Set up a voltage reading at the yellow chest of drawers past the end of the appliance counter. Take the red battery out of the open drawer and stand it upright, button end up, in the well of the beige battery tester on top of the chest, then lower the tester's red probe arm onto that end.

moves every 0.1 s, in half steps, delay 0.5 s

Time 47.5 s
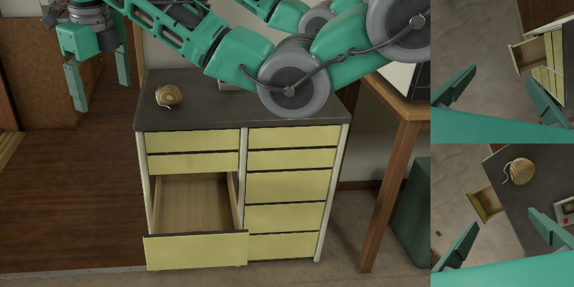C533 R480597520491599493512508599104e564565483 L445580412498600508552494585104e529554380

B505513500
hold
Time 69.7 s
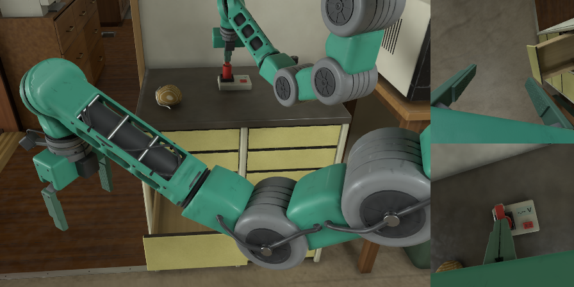C533 R509630585497591542600500508000e552603479 L438622385498600508552494585104e521596349

R501448476500500500540
R503442459500500500540
R504444451500500500540
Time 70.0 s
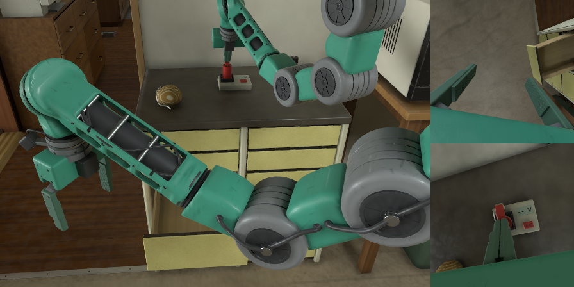C533 R509630585497591542600500508000e552603479 L438622385498600508552494585104e521596349

R504450453500500500540
R503458457498500500540
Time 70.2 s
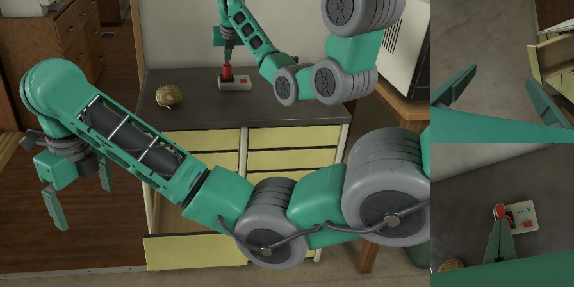C533 R509627585497591542600500508000e552602479 L438622385498600508552494585104e521596349

R502470469498500498540
R501480480498500498534
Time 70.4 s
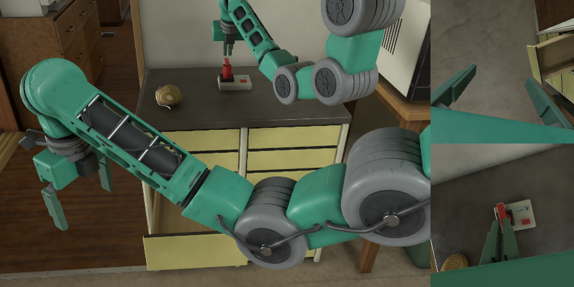C533 R509622582497591542600500508011e552601479 L438622385498600508552494585104e521596349

R501490490
R501496496500500500500
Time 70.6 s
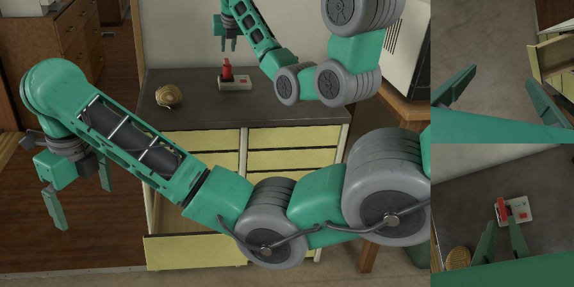C533 R509616577496590542600500508028e553601476 L438622385498600508552494585104e521596349

hold
hold
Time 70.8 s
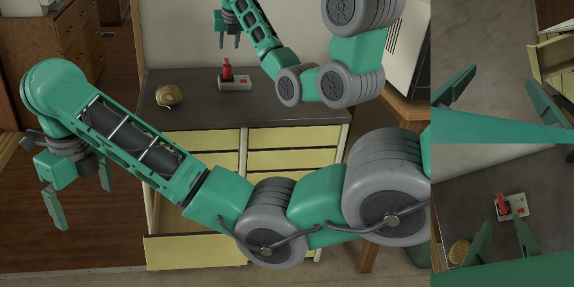C533 R510611573496591542600501508046e553600474 L438622385498600508552494585104e521596349

hold
hold
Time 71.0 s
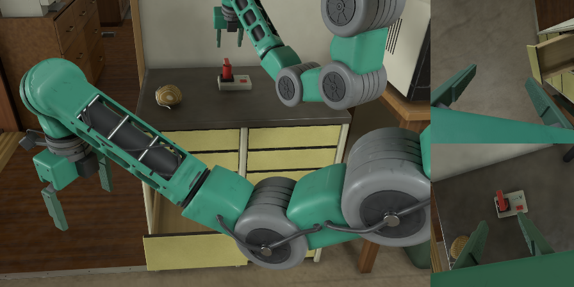C533 R510609571497591542600500508064e553600474 L438622385498600508552494585104e521596349

hold
hold
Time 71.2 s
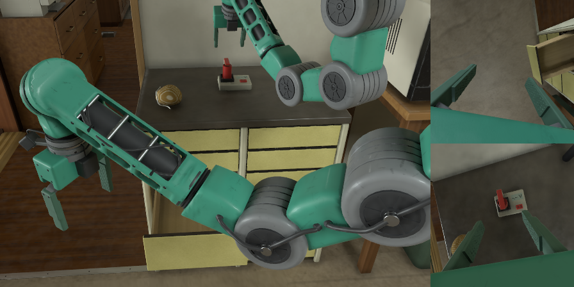C533 R510608570497591542600500508081e553600473 L438622385498600508552494585104e521596349

hold
hold
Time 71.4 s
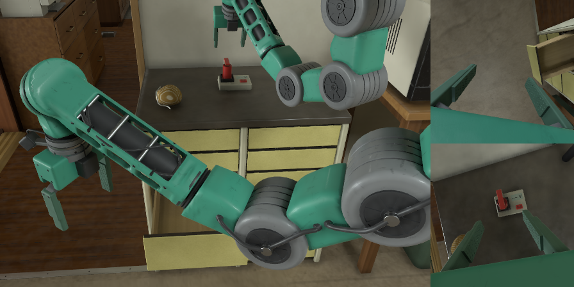C533 R510608570497591542600500508080e553600473 L438622385498600508552494585104e521596349

hold
hold
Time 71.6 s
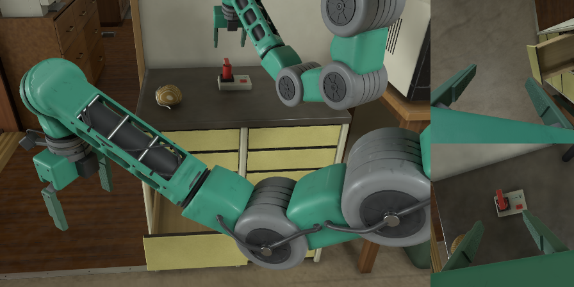C533 R510608570497591542600500508080e553600473 L438622385498600508552494585104e521596349

hold
hold
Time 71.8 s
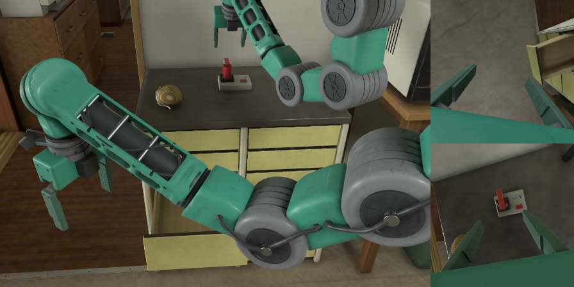C533 R510608570497591542600500508080e553600473 L438622385498600508552494585104e521596349

hold
hold
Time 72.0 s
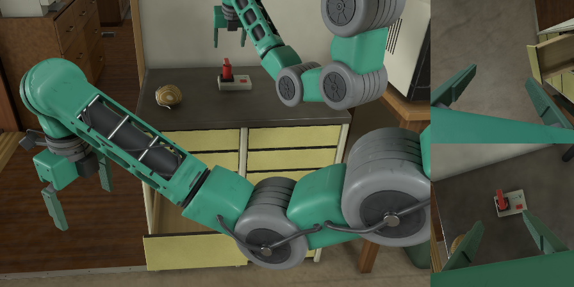C533 R510608570497591542600500508080e553600473 L438622385498600508552494585104e521596349

done
